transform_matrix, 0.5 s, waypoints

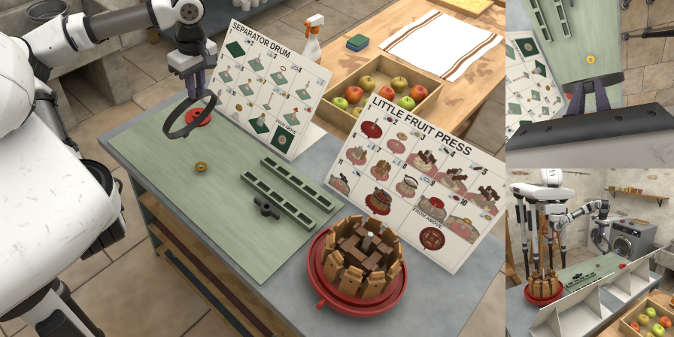R 627 155 314, -1 1 -100, -100 -2 1, 18. Base. Camera 157 -489 931, 48 45 -75, 70 -71 2
matrix: 0.017 -1.000 -0.008 0.627 -1.000 -0.017 0.008 0.155 -0.008 0.008 -1.000 0.314; gripper: 0.018
base: 0.000 0.000 0.000

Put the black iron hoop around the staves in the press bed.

matrix: -0.002 -1.000 0.001 0.645 -1.000 0.002 0.003 -0.048 -0.003 -0.001 -1.000 0.336; gripper: 0.008
